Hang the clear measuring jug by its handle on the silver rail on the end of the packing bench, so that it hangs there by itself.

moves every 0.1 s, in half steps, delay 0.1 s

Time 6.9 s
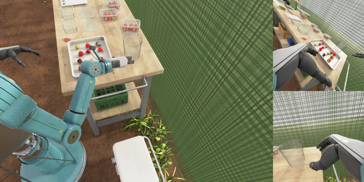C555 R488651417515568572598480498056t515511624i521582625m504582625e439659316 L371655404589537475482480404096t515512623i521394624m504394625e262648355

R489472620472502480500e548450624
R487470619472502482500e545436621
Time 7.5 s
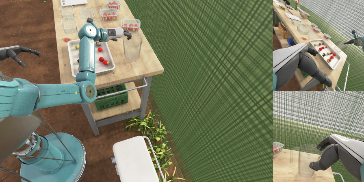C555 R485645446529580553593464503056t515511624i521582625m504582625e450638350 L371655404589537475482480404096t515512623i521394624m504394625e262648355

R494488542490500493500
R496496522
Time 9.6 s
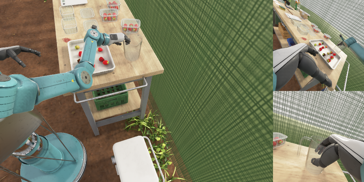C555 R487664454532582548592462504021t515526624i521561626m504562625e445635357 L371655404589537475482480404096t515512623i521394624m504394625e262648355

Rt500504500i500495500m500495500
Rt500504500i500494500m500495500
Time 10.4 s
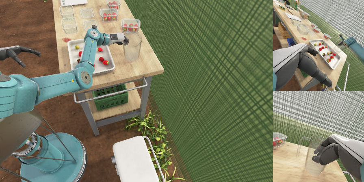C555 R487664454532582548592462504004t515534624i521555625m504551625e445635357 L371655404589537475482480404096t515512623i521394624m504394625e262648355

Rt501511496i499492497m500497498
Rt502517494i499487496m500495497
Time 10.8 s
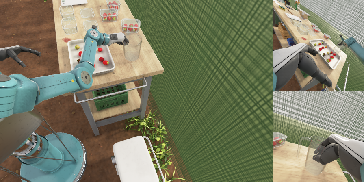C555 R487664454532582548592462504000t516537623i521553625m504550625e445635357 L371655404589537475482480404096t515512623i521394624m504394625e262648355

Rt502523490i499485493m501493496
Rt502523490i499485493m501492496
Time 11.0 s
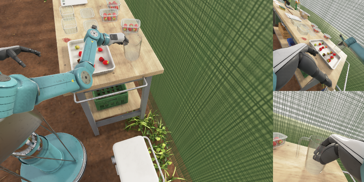C555 R487664454532582548592462504000t516537623i521552625m504550624e445635357 L371655404589537475482480404096t515512623i521394624m504394625e262648355

Rt502525489i499483492m500491495
Ri497483492m500490495
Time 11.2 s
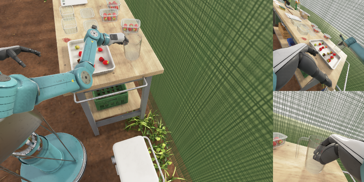C555 R487664454531582548592462504000t516538623i521552625m505550625e445635357 L371655404589537475482480404096t515512623i521394624m504394625e262648355

R501488496t503526488
R503470490t503527488i500481491
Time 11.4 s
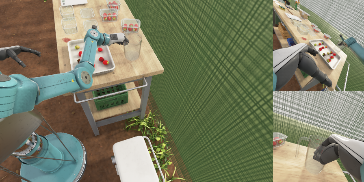C555 R487663454531582548592462504000t515538623i521552625m503550625e445635356 L371655404589537475482480404096t515512623i521394624m504394625e262648355

R504448485501498498500t503529486i499480490m502489494e523500486
R505434481e527496485
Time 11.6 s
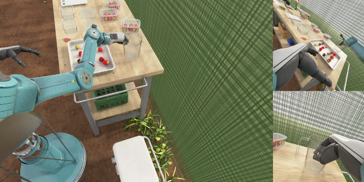C555 R487660453531582548592462504000t516537623i521551625m503550625e447636355 L371655404589537475482480404096t515512623i521394624m504394625e262648355

R505432481t504533483i498478488m502488493e524494490
R504440485e518494495
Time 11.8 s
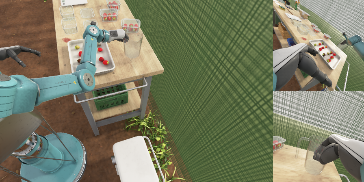C555 R488651451531581549592461505000t516538623i520552625m504549625e450635353 L371655404589537475481480404096t515512623i521394624m504394625e262648355

R503458490
R502480494t503533483
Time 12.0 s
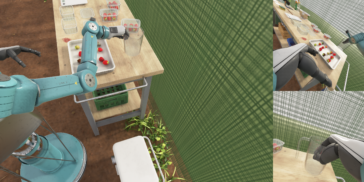C555 R488647450532581549592461505000t516538623i520552625m502549624e451634353 L371655404589537475481480404096t515512623i521394624m504394625e262648355

hold
R500500500
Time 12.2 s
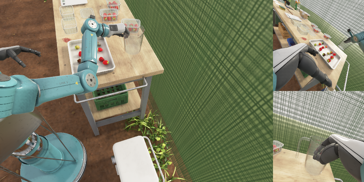C555 R488646449531581549592462505000t516538623i520552625m502549624e451634353 L371655404589537475482480404096t515512623i521394624m504394625e262648355

hold
R501498498
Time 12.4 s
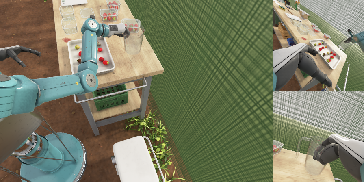C555 R488646449532581549592461505000t516538623i520552625m502549624e451634353 L371655404589537475482480404096t515512623i521394624m504394625e262648355

R502500478502500499500
R507504452
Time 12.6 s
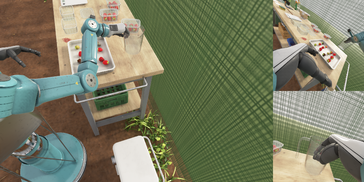C555 R488646448532581549592461505000t516538623i520551625m502549624e452635352 L371655404589537475482480404096t515512623i521394624m504394625e262648355

R513508425504500501500
R516510405506500502500
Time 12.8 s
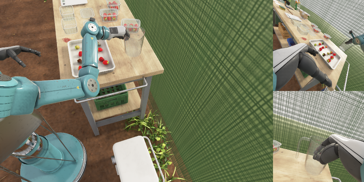C555 R490646441531581550592462504000t516538623i520551625m502549624e454639345 L371655404589537475481480404096t515512623i521394624m504394625e262648355

R519512389508498502500
R521512381508498502500e539532378
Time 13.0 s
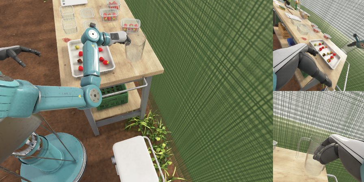C555 R491648430530579553593462504000t516538623i520552625m502549624e457644334 L371655404589537475481480404096t515512623i521394624m504394625e262648355

R522512379508498502500t502533483e536520373
R522514379508500502500e531508369
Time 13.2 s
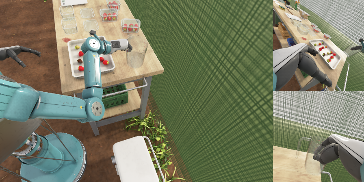C555 R494649417529578555593463503000t516538623i520552625m502549624e461646321 L371655404589537475481480404096t515512623i521394624m504394625e262648355

R520514379508500502500
R520512379508498500500
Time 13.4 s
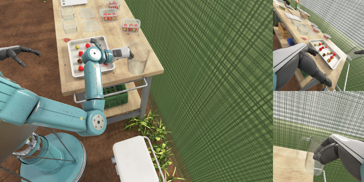C555 R495650405528577558593464503000t515538623i520551625m502549624e464646307 L371655404589537475481480404096t515512623i521394624m504394625e262648355

R522512377508498500500
R522514379508500502500e507454357
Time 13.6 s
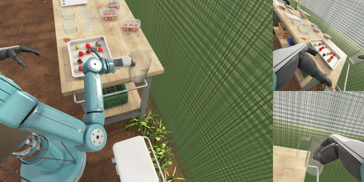C555 R498652389527574561593464502000t515538623i520552625m502549624e465644292 L371655404589537475481480404096t515512623i521394624m504394625e262648355

R519524387510500503500e496448366
R518536399512500503500
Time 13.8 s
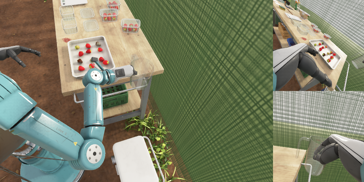C555 R500654378526572564594465501000t515538623i520552625m502549624e465638277 L371655404589537475481480404096t515512623i521394624m504394625e262648355

R517556426513500506500
R514572450515500506500t501533483i498477487m503488493
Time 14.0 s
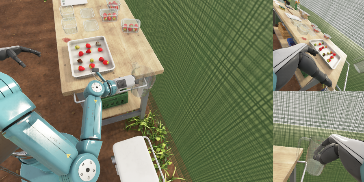C555 R502660371524570568595467500000t515538623i520552625m502549624e461636267 L371655404589537475481480404096t515512623i521394624m504394625e262648355

R511580470515500506500e444524472
R508576479515500506500e449528488
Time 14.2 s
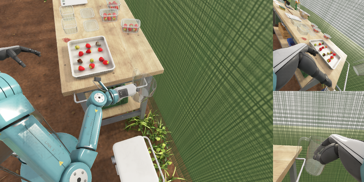C555 R502667369523567570595469499000t515538623i521551625m504549625e455638264 L371655404589537475481480404096t515512623i521394624m504394625e262648355

R504560487511500505500e459526497
R503544490507502504500m500489493e467522499
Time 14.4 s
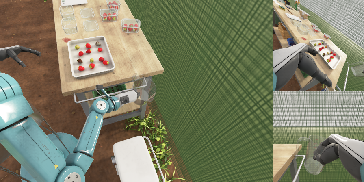C555 R503673368521565573596471498000t515538623i521551625m505549625e451641263 L371655404589537475481480404096t515512623i521394624m504394625e262648355

R502522494504502501500e481512501
hold
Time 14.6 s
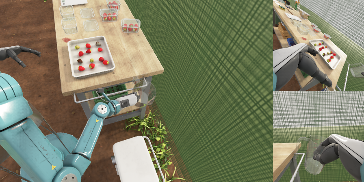C555 R503676367521564574596472497000t515538623i521551625m506550625e449642264 L371655404589537475482480404096t515512623i521394624m504394625e262648355

hold
hold
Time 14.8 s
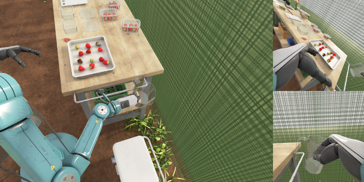C555 R503676367521564574596472496000t515538623i521551625m506550625e448642264 L371655404589537475482480404096t515512623i521394624m504394625e262648355

R501506502503502505500
R501512504504506509500
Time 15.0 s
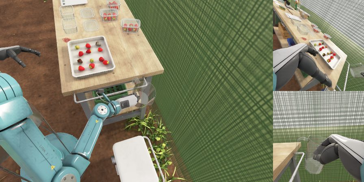C555 R503677367520563575597475495000t515538623i521551625m506550625e448642264 L371655404589537475482480404096t515512623i521394624m504394625e262648355

R502518507505508512500
R502522509506506510500
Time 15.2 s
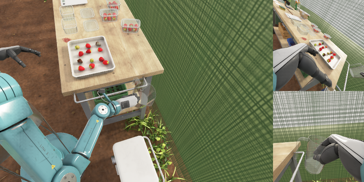C555 R503679368520563575597479492000t515538623i521551625m506550625e448644265 L371655404589537475482480404096t515512623i521394624m504394625e262648355

R497536512506504508500
R494548515507502506500
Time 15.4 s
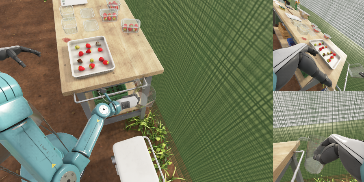C555 R503683369519562576598482490000t515538623i521551625m506550625e446646267 L371655404589537475482480404096t515512623i521394624m504394625e262648355

R491558518509502505500e468534531
R490560520513500506500e463536535
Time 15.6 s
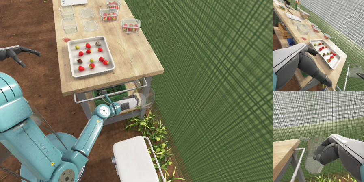C555 R502688371519560578598483489000t515538623i521551625m506550625e443650270 L371655404589537475482480404096t515512623i521394624m504394625e262648355

R490564520517500507500
R490564520520500510500
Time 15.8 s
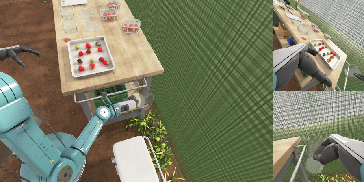C555 R501696374517555582599487489000t515538623i521551625m506550625e438654275 L371655404589537475482480404096t515512623i521394624m504394625e262648355

R490562522522500510500
R492556523524500509500
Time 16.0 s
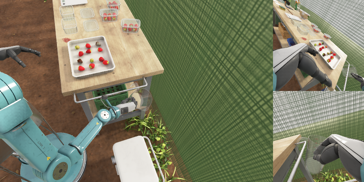C555 R500702376514548586599492488000t515538623i521551625m506550625e431658281 L371655404589537475482480404096t515512623i521394624m504394625e262648355

R493546519526500511500
R489536516527500514500
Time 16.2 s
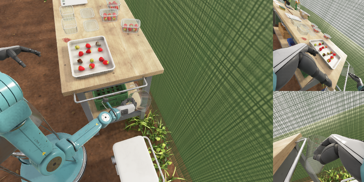C555 R500706378513543590599496488000t515538623i521551625m506550625e422662291 L371655404589537475482480404096t515512623i521394624m504394625e262648355

R490528512527500514500
R490524512528500512500
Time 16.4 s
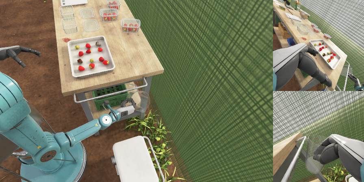C555 R498709379511534593599503488000t515538623i521551625m506550625e416663300 L371655404589537475482480404096t515512623i521394624m504394625e262648355

R495518511523500508500e496502543
R495512509517500507500e506500523
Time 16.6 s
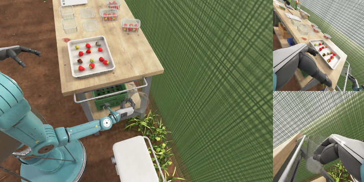C555 R498711381509525596599508488000t515538623i521551625m506550625e415664305 L371655404589537475482480404096t515512623i521394624m504394625e262648355

R499506504509500505500
hold
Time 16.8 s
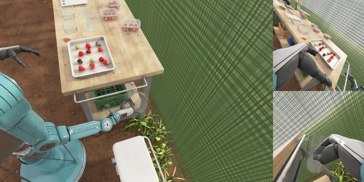C555 R497711381509523597599510489000t515538623i521551625m506550625e416664306 L371655404589537475482480404096t515512623i521394624m504394625e262648355

hold
Rt502533483i497478488m499488493
hold
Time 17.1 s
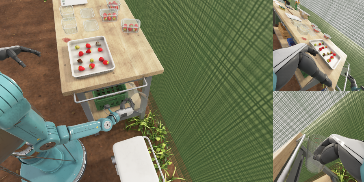C555 R497711381509523597599510489000t515538623i521551625m506550625e416664306 L371655404589537475482480404096t515512623i521394624m504394625e262648355

R500500500502500501500t501517493i498489495m499494497
R499502502506500502500t499500500i499500500m499500500
R499502502506500502500t500499500i500501500m500501500
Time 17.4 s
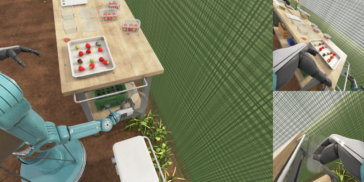C555 R497711382509521597599511489000t515537623i520551625m505550625e416664307 L371655404589537475482480404096t515512623i521394624m504394625e262648355

R499502502504500501500t500499500i501502500m501502500e505500497
R500500500t500499500i501502500m501502500e507500491
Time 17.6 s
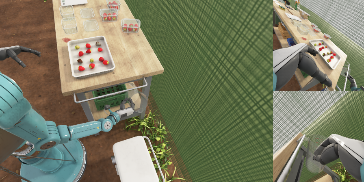C555 R497711382509520598599512489002t515535624i521553625m505551625e417664307 L371655404589537475482480404096t515512623i521394624m504394625e262648355

R501500498t500498500i501502500m501503500e505500491
R501498496t500491500i501510500m500511500e503500490
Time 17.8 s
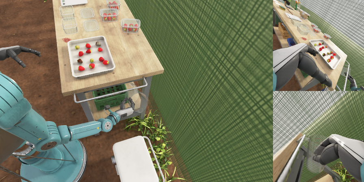C555 R497711382509519598599512489004t515535624i521554625m506553625e417664306 L371655404589537475482480404096t515512623i521394624m504394625e262648355

R501498496t500486500i500516500m499517500e503500488
R501494488t500483500i500520500m499519500e501500482
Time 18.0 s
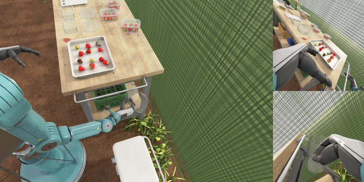C555 R497711381509519598599512489018t515528624i522561625m506561625e418664305 L371655404589537475482480404096t515512623i521394624m504394625e262648355

R505486476t500482500i499520500m498520500e500498469
R507480467t500482500i500519500m499519500
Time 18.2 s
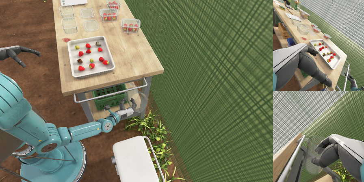C555 R498710379509520598599512489041t515518624i522574625m505573625e418664302 L371655404589537475482480404096t515512623i521394624m504394625e262648355

R509478461t500481500i500518500m499519500
R508476457t500481500i500518500m500519500
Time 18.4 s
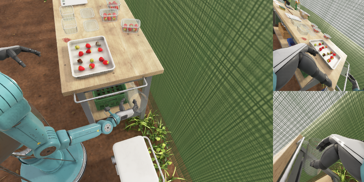C555 R499708375509520598599512489064t515507624i522586625m505585625e418663297 L371655404589537475481480404096t515512623i521394624m504394625e262648355

R510474451t500481499i500517500m500519500
R509472444m500516500
